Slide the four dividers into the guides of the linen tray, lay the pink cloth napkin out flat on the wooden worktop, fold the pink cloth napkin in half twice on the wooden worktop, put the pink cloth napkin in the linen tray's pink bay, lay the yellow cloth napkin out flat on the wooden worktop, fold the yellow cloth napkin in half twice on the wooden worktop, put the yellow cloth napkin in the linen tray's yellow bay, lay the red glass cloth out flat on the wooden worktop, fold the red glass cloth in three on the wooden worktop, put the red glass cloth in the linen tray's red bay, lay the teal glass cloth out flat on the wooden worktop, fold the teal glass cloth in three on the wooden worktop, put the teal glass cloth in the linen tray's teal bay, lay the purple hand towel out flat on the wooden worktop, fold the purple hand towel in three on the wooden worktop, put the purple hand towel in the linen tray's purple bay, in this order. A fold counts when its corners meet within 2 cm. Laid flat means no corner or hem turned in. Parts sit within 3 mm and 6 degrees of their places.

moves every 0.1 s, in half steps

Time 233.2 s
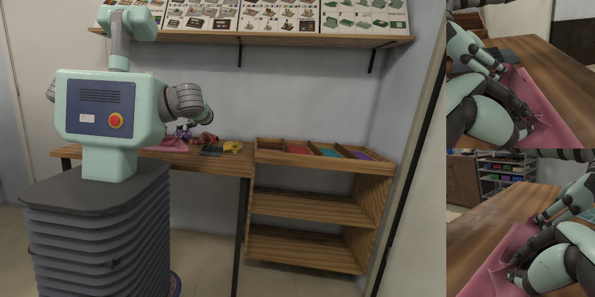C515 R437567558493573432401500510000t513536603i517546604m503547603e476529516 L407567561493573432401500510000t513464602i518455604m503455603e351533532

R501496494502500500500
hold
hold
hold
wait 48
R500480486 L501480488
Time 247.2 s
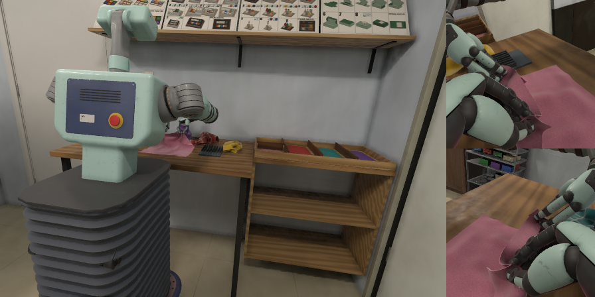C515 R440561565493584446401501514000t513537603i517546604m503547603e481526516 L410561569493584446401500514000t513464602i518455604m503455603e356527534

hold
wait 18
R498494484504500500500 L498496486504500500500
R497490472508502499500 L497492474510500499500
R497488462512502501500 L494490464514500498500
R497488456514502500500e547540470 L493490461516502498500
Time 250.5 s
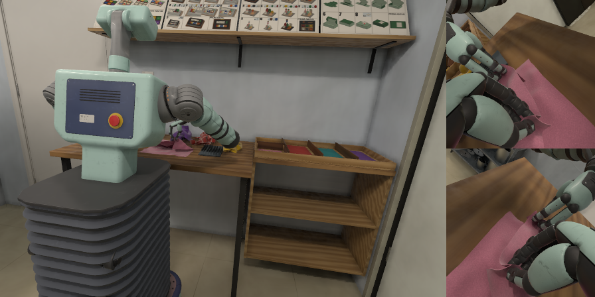C515 R436565537499600493401500516000t513537602i518547604m503547603e507550493 L406565541499600494401500516000t513464602i518455604m503455603e326550519

R496520468516500498500e500534470 L496518468516500498500
R497514476510500499500e497528476 L497514476510500499500
R498506486506500499500 L498506486506500499500
hold
hold
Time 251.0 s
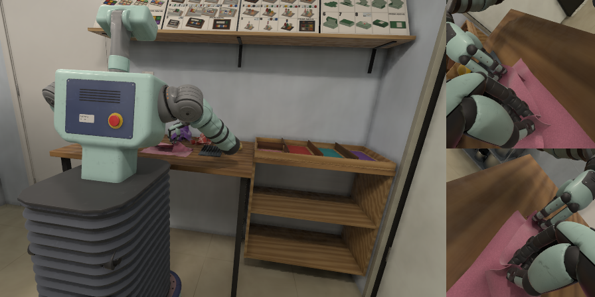C515 R436568533500600500401499516000t513537602i518547604m503547603e507556487 L405568538500600501401500516000t513464602i518455604m503455603e324555514

hold
hold
hold
R500498500 L500498500
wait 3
R500496498
hold
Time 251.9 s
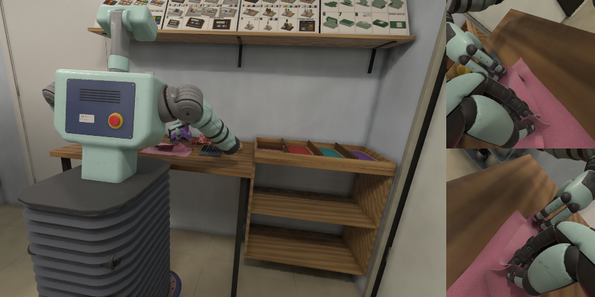C515 R436568533500600500401500516000t513537602i518547604m503547603e507555487 L405568538500600501401500516000t513464602i518455604m503455603e324555515

hold
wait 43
R502496496499500494500 L502496496
R505494493498500486500 L505494493
R507494491495500478500 L507494491
R509494491495500474500 L507494489500502500500
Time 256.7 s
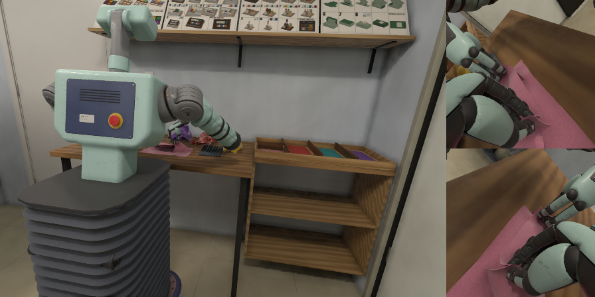C515 R437568532512599498402512516000t513537602i518547604m503547603e508551491 L406568537500600501401500516000t513464602i518455604m503455603e324555515

R511494489495500472500 L505494489
R511494489495502472500 L505496491
R509494489495502472500 L507496491
R507498491497500472500 L505498489
R503502492497500476500m500498500 L501502490498500500500
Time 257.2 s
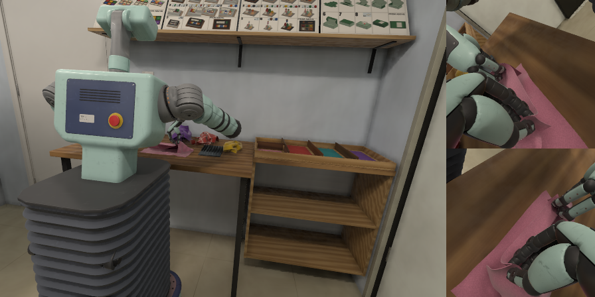C515 R441568530537593494409538516000t513537602i518547604m503547603e509539499 L408568534500600501401500517000t513464602i518455604m503454604e325555515

R499506492498500484500e486490516 L495506493e503512490
R495512493499500492500e487508506 L491512493
R491516493i499491497e488516499 L487516493
R487518493 L483520496502500504500
R485520494500500504500t502510496 L484520498503502508500
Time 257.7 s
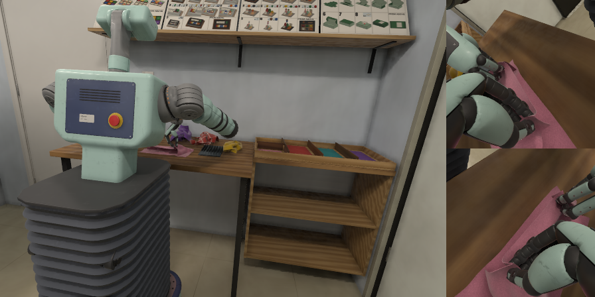C515 R438572528542591493411542515000t513537602i517547605m503547604e505540501 L405573533498600501401498517000t513463602i518455604m503453604e324558512

R487522495501500506500t502510496 L484520500501500512500
R488520497501500506500 L486518500502500516500
R490516497501500506500 L488514499504500516500
R494512497 L488510499503500512500
R496506497m501497499 L492504499
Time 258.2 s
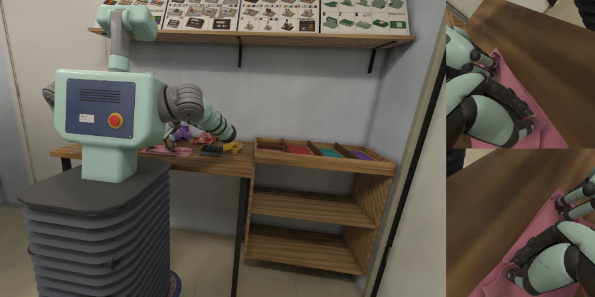C515 R435577528538592493409539516000t512537603i517548605m503548604e503545499 L401577534487599503402487517000t513463602i518454605m503453604e322556512

hold
hold
hold
R504500498502500502500 L498498500500500502500
R506500497502500504500t501506498i500493498m500498499 L496500500t501495499i499505498m501503500
R510500497503500506500t501493501i501503500m499505500 L494500501t500507502i499496500m500495501
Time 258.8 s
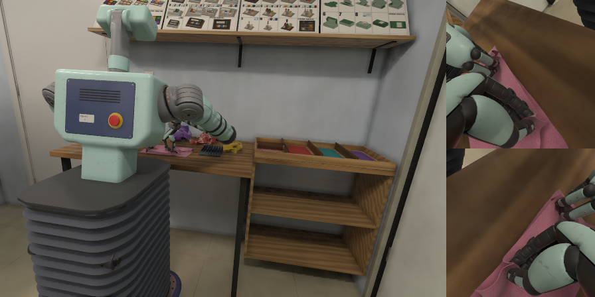C515 R435577528537593494409537516000t512537603i517548605m504548605e504546498 L401577534487599503402487517000t513463602i518454605m503453604e322556513

R512498497503500508500t500491502m499503501 L490498501500500498500t500509502i499496500m500497500
R512496497501500510500t500485502i501508500m500509501 L490498499500500496500t500515502i500491500m500491500
R510496499501500508500t500484501i500513500m500511501 L492496499500500496500t500515501i500487500m500489500
Rt500489500i500510500m500509500 L494496499i500490500
R502498498i500505500 L498498498
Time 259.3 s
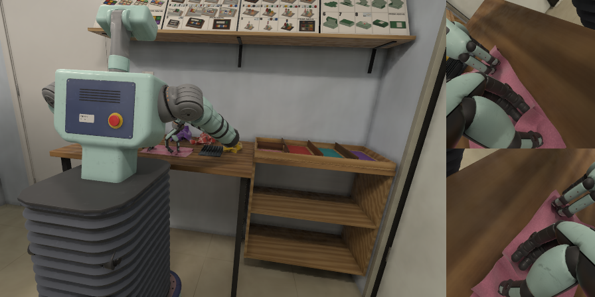C515 R437577528530595495406531516025t513521605i518559605m503558605e507549494 L399578534489599502402489517025t513479605i518441605m503441605e320557511

Lt500502500i500499500m500499500
hold
R500494498500498502500t500498500i500501500m500501500 L500494498t500501500i500499500m500499500
R504484498501498506500 L498484498500500496500t500501500
R510474497503500512500t500498500i500502500m500502500e512506486 L496474498499500492500t500502500i500498500m500498500
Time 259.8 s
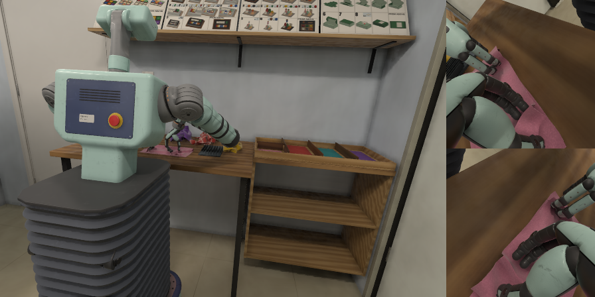C515 R438576528529596496406529516032t513517604i518562605m503562605e508549493 L399577534490600502402490517032t513483605i518438605m503438605e319556511

R513466494504500520500i500501500e519510476 L494466497499500490500
R517460494503500524500e525510471 L491458495499500490500
R520458496503500526500 L489454495499500492500
R522460495503500526500 L489456495499500492500
R517464494503500522500 L491462495e492488503
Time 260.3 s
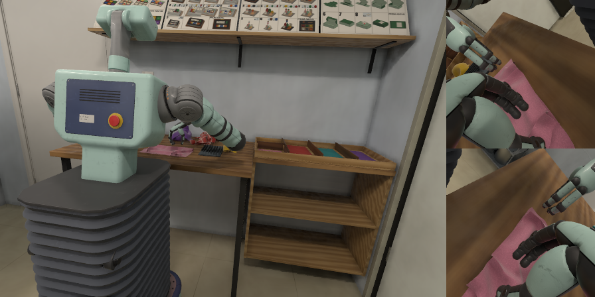C515 R442566527507600499402507516035t512516604i518563605m503563605e514551485 L396566534499600501401499517035t513484605i518437605m503437605e315553512

R513472494502500516500 L493470495498500496500
R507484495 L496482497
R502494498500500502500
hold
R500498498
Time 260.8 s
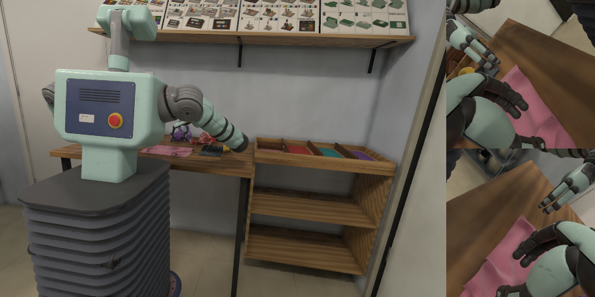C515 R443563526499600500401499516035t512516604i518563605m503563605e516551482 L395562533501600500401501517035t513484605i518437605m503437605e314551512

L500498498500500502500
R503504496499500494500 L500504498503500506500
R507510495498500486500 L502510500503500512500
R509516493498502480500 L502516500504500520500
R511520493497502474500 L502520500505498526500
